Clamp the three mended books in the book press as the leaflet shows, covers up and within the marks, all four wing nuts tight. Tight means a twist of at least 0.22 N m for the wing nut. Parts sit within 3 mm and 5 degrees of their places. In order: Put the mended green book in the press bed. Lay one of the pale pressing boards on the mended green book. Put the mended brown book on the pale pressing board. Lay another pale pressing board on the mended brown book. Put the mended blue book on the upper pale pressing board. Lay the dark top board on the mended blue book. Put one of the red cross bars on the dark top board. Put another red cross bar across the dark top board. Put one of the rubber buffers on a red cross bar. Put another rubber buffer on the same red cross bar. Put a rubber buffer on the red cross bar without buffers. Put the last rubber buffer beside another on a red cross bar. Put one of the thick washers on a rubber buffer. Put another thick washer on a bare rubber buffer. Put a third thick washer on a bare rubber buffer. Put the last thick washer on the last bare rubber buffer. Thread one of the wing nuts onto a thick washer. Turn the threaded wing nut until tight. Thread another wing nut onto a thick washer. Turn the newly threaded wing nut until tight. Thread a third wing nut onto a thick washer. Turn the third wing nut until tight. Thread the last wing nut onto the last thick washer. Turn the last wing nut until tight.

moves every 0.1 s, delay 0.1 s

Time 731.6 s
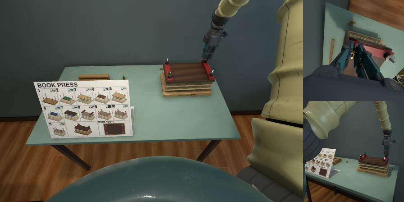C552 R584634445500600500494500400014e573497355 E486552

R500499499500552499500
R500499499500552499500e464504506
R500499499499552499500
R500499499499549499500
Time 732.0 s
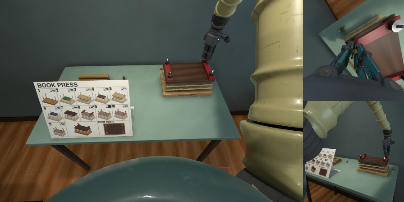C552 R585634445500600501424500435014e558498357 E486552

R499499499500538499500
R499499499500525499500
R500499499500512499500
hold
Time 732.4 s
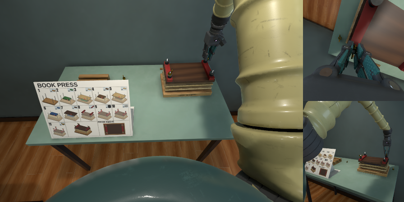C552 R584634445500600500401500487014e546501359 E486552

hold
R500499499500500500540
hold
hold
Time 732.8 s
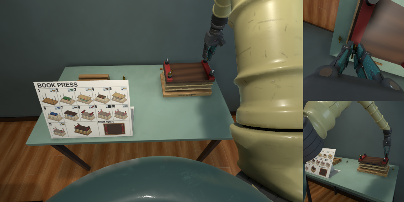C552 R585634445500600501400500490014e545501359 E486552

hold
R499500500
hold
R499500500500499499500
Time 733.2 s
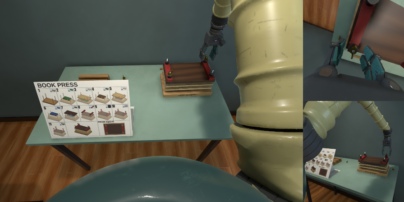C552 R585634445500600500400500490054e545501359 E486552

R499500500500492499500
R499500499500482500500
R501499499500467500500
R501499499499454500500e534492494
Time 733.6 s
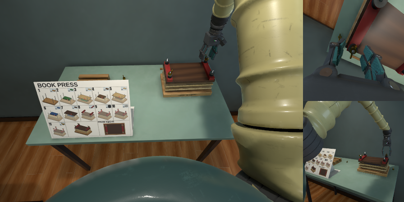C552 R584634445501600500405501470054e547500359 E486552

R500499499499449500500
R500500500500449500500
R499499500500449500500
R499499499500448500500
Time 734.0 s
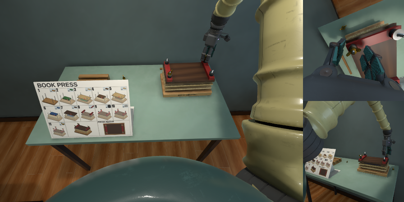C552 R585634445501600500453501412054e561497357 E486552

R500499500500448501500
R500499500499448501500e539503494
R500500500499448500500e538505494
R499499500500449500500e536506494
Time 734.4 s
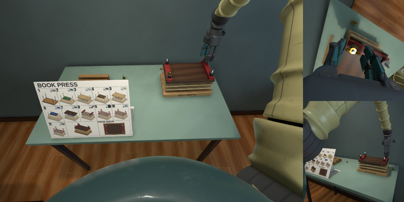C552 R584634445500600500532500405054e577497354 E486552

R499499499500449500500e535507493
R499499499500448500500
R500500499500448500500
R500500500500448500500
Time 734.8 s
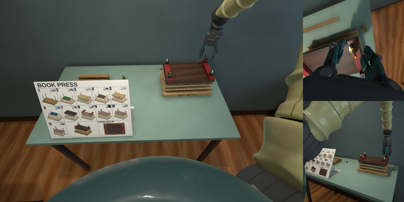C552 R584633445500600500590500456054e593501352 E486552

R499500500500448500500e533515495
R499500500500449500500e532516495
R500500499500448500500e529517495
R500500499500448500500e526517495
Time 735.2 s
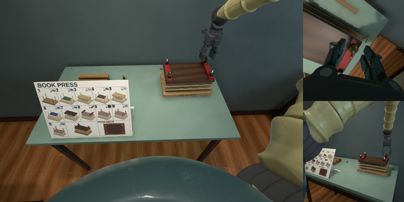C552 R584634445501600500594499534054e606507349 E486552

R500499500500448500500e525517496
R500498500500448500500e523517497
R499499500500448500500e521518497
R499501499500449500500e519518497
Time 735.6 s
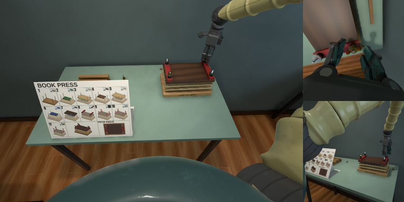C552 R585634445500600500540500592054e618514347 E486552

R500500499499448500500e517517497
R500499500500448500500e516516497
R499500500500448500500e515516497
R499500499500448500500e513515498
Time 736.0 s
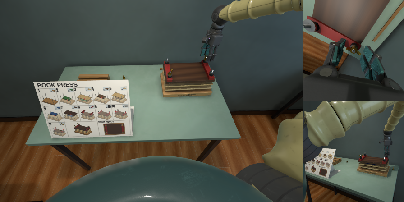C552 R585634445500600500463500593054e625522346 E486552

R499499499500448500500e512514497
R499499499500448500500e511513498
R499499499500448500500e510513498
R499499500500451500500e508512499
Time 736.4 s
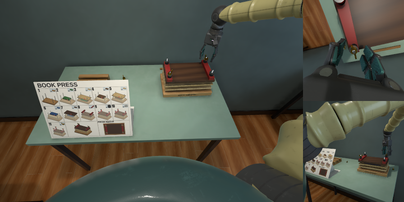C552 R585634445501600500407500537054e631528345 E486552

R499500500500463500500
R499499500500476500500
R499499499500488500500
R499499499
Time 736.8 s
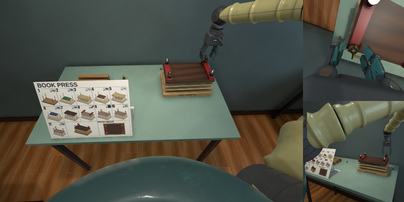C552 R585634445500600500401500488054e633532344 E486552

hold
R499499500500500500460
R499499500500500500460
R499499499500500500460
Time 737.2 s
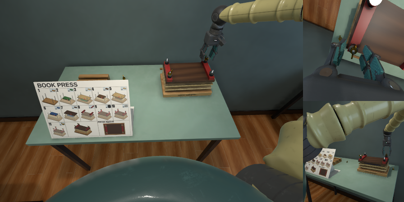C552 R585634445500600500401500487040e633532344 E486552

R499499499500500500472
hold
R500499499
R500499499500502500500
R500500499500509500500
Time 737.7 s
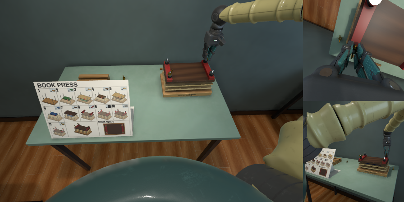C552 R584634445500600500401500487014e633532344 E486552

R500500499500518500500
R500500499500531500500e496495501
R500501499500543500500e494493501
R500501499500549500500e492490502
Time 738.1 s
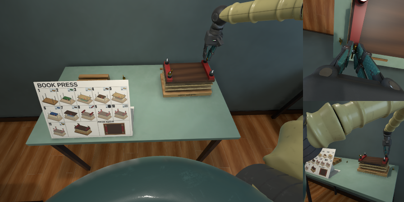C552 R584633445500600500401500514014e632530345 E486552

R500501499500549500500e491488503
R500501499500549500500e489487503
R500501500500549500500e488487503
R500500499500549499500e487487503
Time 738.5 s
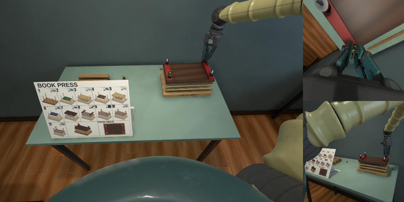C552 R584634445500600501437499578014e628525345 E486552

R500500499500550499500
R500500499499550500500
R500500500500549500500
R500500499500549499500e482485504
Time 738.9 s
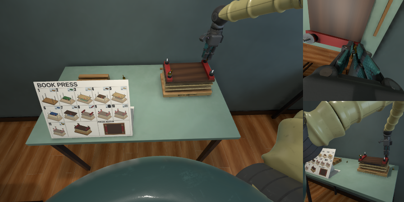C552 R584633445500600500507500600014e622518346 E486552

R500500499500550499500e482485504
R500500499500549500500
R499500499500549500500
R499500499499549500500
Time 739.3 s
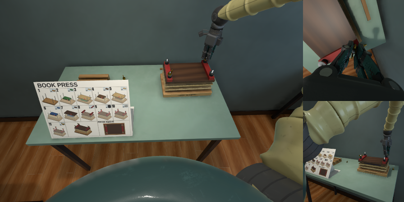C552 R584634445500600501573500568014e615512348 E486552

R499500499499547499500e475486505
R500500499500537499500
R500500498500525500500
R500501498500517500500
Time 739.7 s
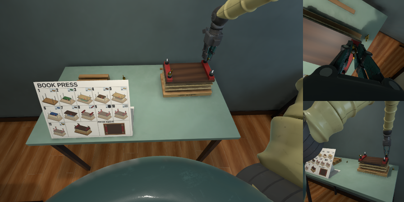C552 R585634445501600500599499512018e605506349 E486552

hold
hold
R500501500499505500522
hold
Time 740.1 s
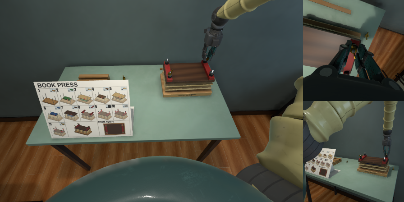C552 R585634445500600501600500501021e604505350 E486552

hold
hold
R499498499
hold
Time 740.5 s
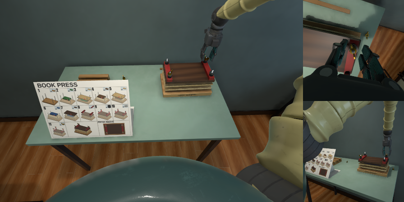C552 R585634445500600500600500498044e603505350 E486552

hold
R499500500
hold
R499498500
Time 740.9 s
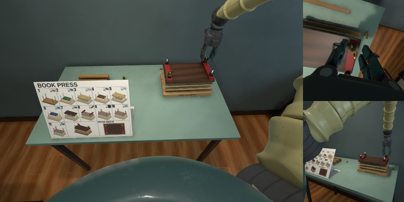C552 R584634445500600500600500497044e603505350 E486552

R499489500
R502480501
R512476504500499500500
R524478508500498500500
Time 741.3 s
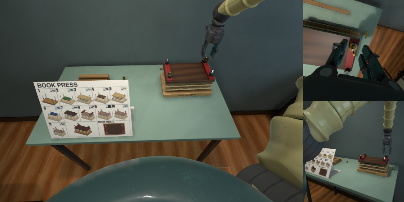C552 R586628446500600500600500497044e603503349 E486552

R531490511500493500500
R533503513500489500493e521519501
R531513513500487500500
R527518512500488500487
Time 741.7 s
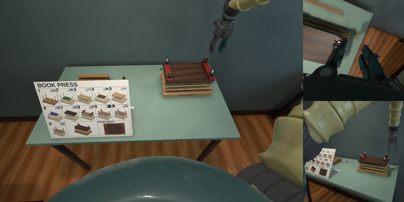C552 R599626451500600500600500510038e610507347 E486552

R517526509500491499500
R508535505501494499500
R502541502501497500500
R500543499501498500500e502524511
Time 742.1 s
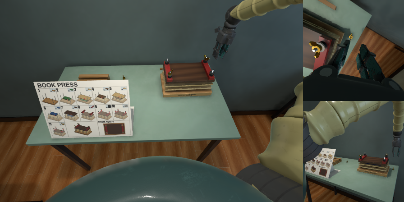C552 R606639454500600500598500522030e614517351 E486552

R498543499501498500500e500524512
R496543499500498500500e497524513
R493539500e495522513
R492534500
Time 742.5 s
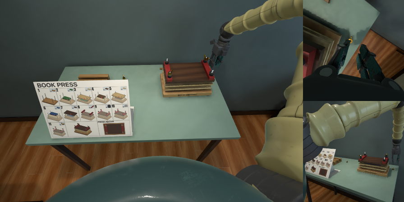C552 R605658454500600499597500525030e613528357 E486552

R494524500
R495516499
R497507500
hold
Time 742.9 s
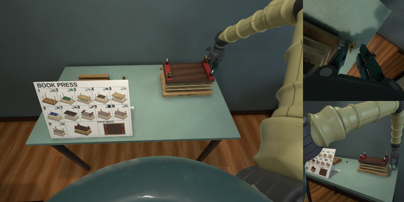C552 R603669455500600499597500525030e611535361 E486552

R499499499
R499499499
hold
hold
hold
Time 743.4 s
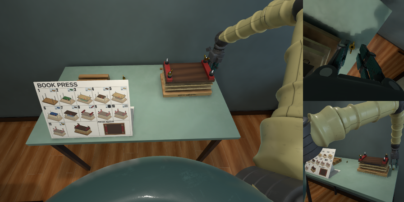C552 R603669455500600500597500525030e611535361 E486552

R498506499
R497513499
R497514499
R499510499
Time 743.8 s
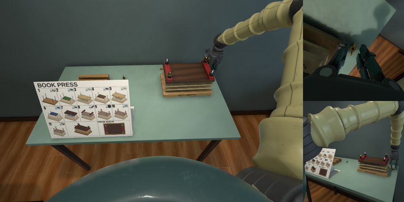C552 R602672455500600500597500525030e610537362 E486552

R499506498
R499503498
hold
R499500500
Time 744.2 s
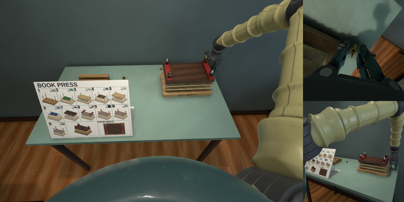C552 R602675454500600500597500525030e609539363 E486552

R499499500500500500496
R499499499
hold
hold
